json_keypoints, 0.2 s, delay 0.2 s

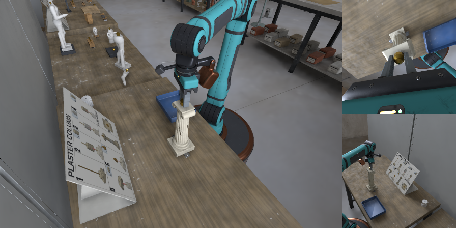R 472 93 263, -1 1 -100, -50 -87 0, 27. Camera 913 439 717, -54 -50 -68, -69 72 2
{"arm": {"points": [472.7, 92.2, 383.3, 483.4, 113.7, 263.4, 459.8, 72.9, 263.3]}}

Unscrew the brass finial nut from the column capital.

{"arm": {"points": [473.0, 91.7, 385.4, 486.7, 118.1, 265.5, 457.2, 67.1, 265.4]}}
